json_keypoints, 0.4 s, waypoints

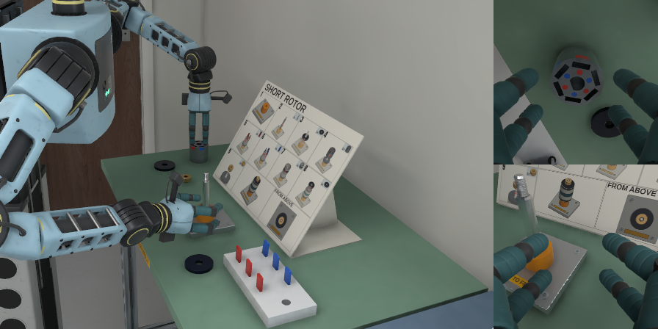R 327 -101 81, 65 71 -29, 75 -67 3, 44, tips 19 -30 131, 19 30 131, -19 30 131, -19 -30 131. L 313 341 78, 0 0 -100, 0 -100 0, 62, tips 19 39 131, 19 -39 131, -19 -39 131, -19 39 131. Base. Camera 307 -1137 677, 9 90 -42, 100 -8 5
{"right": {"points": [249.6, -185.6, 115.3, 303.3, -79.3, 80.0, 350.9, -121.8, 82.0], "thumb": [18.6, -30.1, 130.6], "index": [18.6, 30.0, 130.6], "middle": [-18.6, 29.9, 131.0], "ring": [-18.6, -30.3, 130.7]}, "left": {"points": [312.8, 340.7, 197.8, 312.7, 300.0, 77.7, 312.7, 381.5, 77.8], "thumb": [18.6, 39.0, 131.1], "index": [18.6, -38.8, 131.3], "middle": [-18.6, -38.7, 131.3], "ring": [-18.6, 38.8, 131.3]}, "base": [0.0, 0.0, 0.000]}

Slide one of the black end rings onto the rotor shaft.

{"right": {"points": [310.8, -217.4, 179.2, 323.1, -122.8, 99.5, 381.6, -150.5, 102.0], "thumb": [18.6, -30.2, 130.6], "index": [18.6, 29.6, 130.4], "middle": [-18.6, 30.9, 130.7], "ring": [-18.6, -30.3, 130.8]}, "left": {"points": [313.0, 340.4, 197.7, 313.0, 299.6, 77.7, 313.0, 381.7, 77.8], "thumb": [18.6, 38.7, 131.0], "index": [18.6, -39.1, 131.3], "middle": [-18.6, -39.1, 131.3], "ring": [-18.6, 39.2, 131.3]}}
